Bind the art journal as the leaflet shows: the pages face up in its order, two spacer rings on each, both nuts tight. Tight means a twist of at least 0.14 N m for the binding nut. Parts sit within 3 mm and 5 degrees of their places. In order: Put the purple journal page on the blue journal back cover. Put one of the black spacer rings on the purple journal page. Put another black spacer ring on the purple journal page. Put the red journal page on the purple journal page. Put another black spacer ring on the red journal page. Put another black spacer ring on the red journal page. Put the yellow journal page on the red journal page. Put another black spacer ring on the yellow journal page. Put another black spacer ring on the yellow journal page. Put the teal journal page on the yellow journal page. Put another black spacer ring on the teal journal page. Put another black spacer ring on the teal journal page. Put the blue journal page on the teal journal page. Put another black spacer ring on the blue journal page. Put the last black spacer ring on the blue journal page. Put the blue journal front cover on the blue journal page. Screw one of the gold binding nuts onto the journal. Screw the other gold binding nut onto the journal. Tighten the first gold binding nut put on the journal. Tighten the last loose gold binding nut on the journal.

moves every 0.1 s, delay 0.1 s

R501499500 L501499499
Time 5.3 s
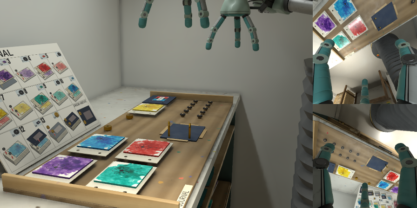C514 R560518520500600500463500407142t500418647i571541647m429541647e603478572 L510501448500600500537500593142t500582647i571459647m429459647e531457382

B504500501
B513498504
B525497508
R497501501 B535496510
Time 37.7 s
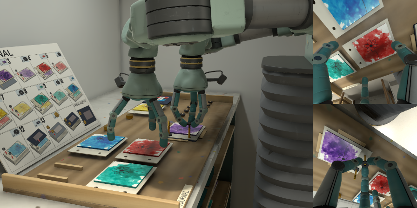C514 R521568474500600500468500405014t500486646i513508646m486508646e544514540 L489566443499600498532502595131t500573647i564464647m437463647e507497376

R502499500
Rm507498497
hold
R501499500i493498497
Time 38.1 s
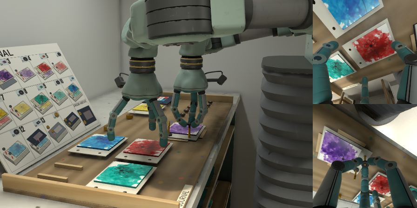C514 R521568474500600500468500405014t500486646i513508646m486508646e544514540 L489566443499600498532502595131t500573647i564464647m437463647e507497376

R501503500
R501506501
R500506501t500504498m507497497
R500504501i493497497
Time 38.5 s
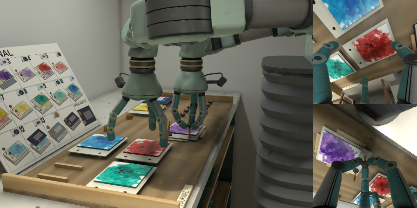C514 R521570474500600500468500405014t500486646i513508646m486508646e544516540 L489566443499600498532502595131t500573647i564464647m437463647e507497376

R501501500
R503501499
R503500500
R502500502
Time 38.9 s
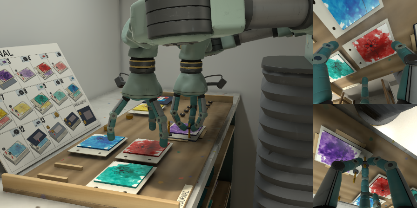C514 R521571474500600500468500405014t500486646i512508646m486508646e544516540 L489566443499600498532502595131t500573647i564464647m437463647e507497376

R501500501
R500501500
R500504499
R501507500
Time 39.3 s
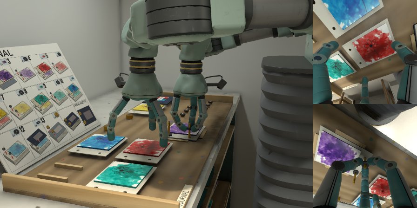C514 R521571474500600500468500405014t500486646i513508646m486509646e544517540 L489566443499600498532502595131t500573647i564464647m437463647e507497376

R502509501t500503499m508497496
R502509501
R502506501
hold
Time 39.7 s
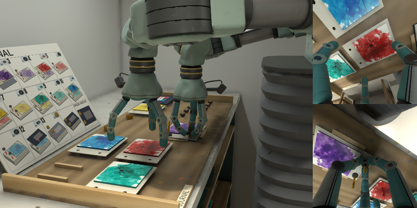C514 R521575474500600500468500405014t500486646i513508646m487509646e545519540 L489566443499600498532502595131t500573647i564464647m437463647e507497376

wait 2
R501498501500499500500t500503499i494498498m506498498
Rt500501499i498499499m502499499
Rt500499500i501500500m499500500
R501497500t500498500i502501500m498501500
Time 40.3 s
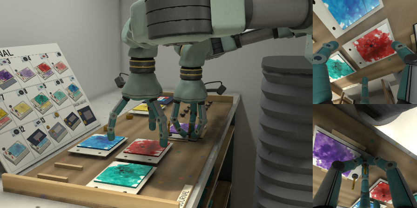C514 R521575474500600500469500405015t500485646i513508646m486509646e545519540 L489566443499600498532502595131t500573647i564464647m437463647e507497376

R501488500t500496500i503502500m497502500
R501478500t500495500i503502500m497502500
R502471500t500488500i509506500m491505500
R502470500i509505500
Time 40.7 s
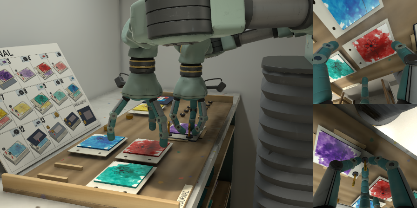C514 R521570474500600500469500405023t500480646i516509646m483511646e544515540 L489566443499600498532502595131t500573647i564464647m437463647e507497376

R502479500
R501489501
hold
Rm499500500
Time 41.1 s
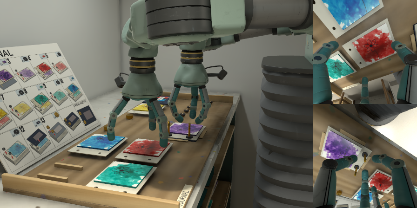C514 R521564474500600500469500405041t500472646i524514646m476515646e543511540 L489566443499600499532502595131t500573647i564464647m437463647e507497376

hold
R502498502 L502499501
R504495508 L503500505
R506491518 L505502511
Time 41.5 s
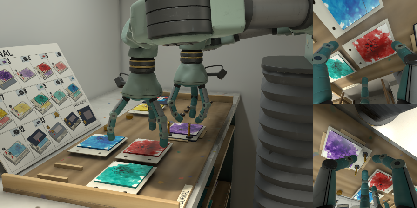C514 R522564475500600500469500405041t500471646i525514646m475514646e543511541 L490566443499600499532502595131t500573647i564464647m437463647e506497377

R511491536 L507507516
R516493551 L508512517
R519496561 L507518514
R521497564 L505521508
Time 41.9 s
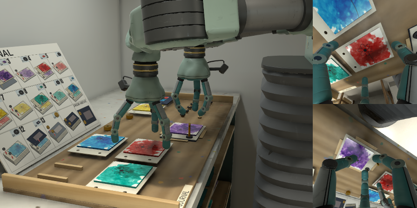C514 R526561491500600500469500405041t500471646i525514646m475515646e550509556 L492570449499600498532502595131t500573647i564464647m437463647e505500381

R521498564 L503520503
R520499563 L502515500
R520499563 L501508500
R520499563
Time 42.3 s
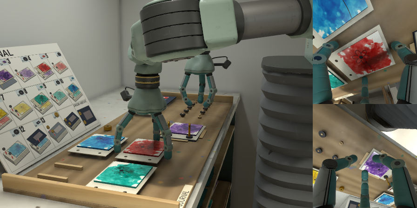C514 R533561514500600500469500405041t500471646i525514646m475514646e566508576 L492577449499600498532502595131t500573647i564464647m437463647e505504382

R521499564
R520499564
R520499564
R520498563
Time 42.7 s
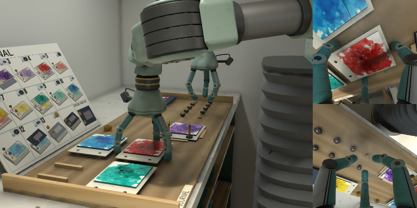C514 R540561537500600500469500405041t500471646i525514646m475514646e586505591 L492577450499600498532502595131t500573647i564464647m437463647e505504382

R520499563
R519499563
R519499564
R519500562
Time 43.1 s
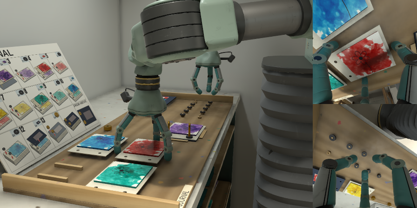C514 R547561560500600500469500405041t500471646i525514646m475514646e606502599 L492577450499600498532502595131t500573647i564464647m437463647e505504382

R518507558
R516516551
R512522535
R507522518
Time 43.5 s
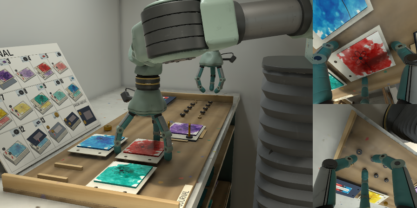C514 R553566579500600500469500405041t500471646i525514646m475514646e620502601 L492577450499600498532502595131t500573647i564464647m437463647e505504383

R503515505
hold
hold
hold
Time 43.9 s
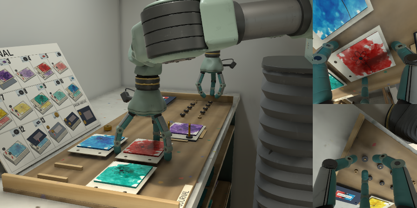C514 R554570581500600500469500405041t500471646i525514646m475514646e621503601 L492577450499600498532502595131t500573647i564464647m437463647e505504383

hold
hold
L500499498
R500498498
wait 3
